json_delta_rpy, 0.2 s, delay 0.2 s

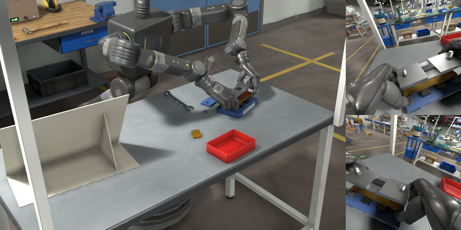R 565 -73 40, 2 42 -91, 100 1 3, 31, tips 17 14 125, 15 77 125, 6 44 69, -10 40 62, -20 39 55. L 564 74 40, 3 -42 -91, -100 -1 -3, 31, tips 17 -14 124, 15 -77 125, 6 -44 70, -10 -40 61, -20 -39 56. Base. Camera 1408 -1533 909, -54 69 -47, 80 60 -4

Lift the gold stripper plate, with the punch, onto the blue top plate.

{"right": {"position": {"x": 0.7, "y": -0.2, "z": 6.8}, "grip": 0.17, "thumb": {"thumb_x": 0.1, "thumb_y": -0.9, "thumb_z": 1.0}, "middle": {"middle_x": 0.0, "middle_y": 0.0, "middle_z": -1.0}, "ring": {"ring_x": 0.0, "ring_y": 0.0, "ring_z": -1.0}, "little": {"little_x": -0.5, "little_y": -0.2, "little_z": -1.6}}, "left": {"position": {"x": -0.3, "y": -0.2, "z": 6.8}, "grip": 0.17, "middle": {"middle_x": 0.0, "middle_y": 0.0, "middle_z": -1.9}, "ring": {"ring_x": 0.1, "ring_y": -0.9, "ring_z": -1.7}, "little": {"little_x": -0.4, "little_y": -1.0, "little_z": -1.3}}}
